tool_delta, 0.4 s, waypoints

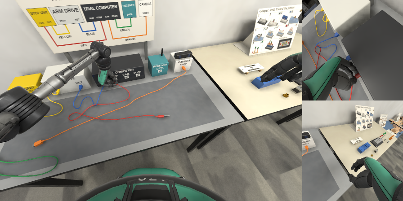R 406 289 306, -32 95 5, 70 20 69, 19, tips 17 49 121, 21 82 126, 4 83 125, -10 40 66, -21 39 59. L -213 483 485, 45 87 20, 83 -49 26, 0, tips 14 -38 124, 30 -56 125, 7 -49 125, -10 -43 56, -22 -42 51. Base. Head 0 49. Camera 527, 0 80 59, 100 0 0

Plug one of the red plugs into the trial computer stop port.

R501501501500500500501t500499500i500500500m500500501r500500499l500500499 L512502501500501501500t506465482i490517492m497516490r500499500l501500500 B500500500 E500500
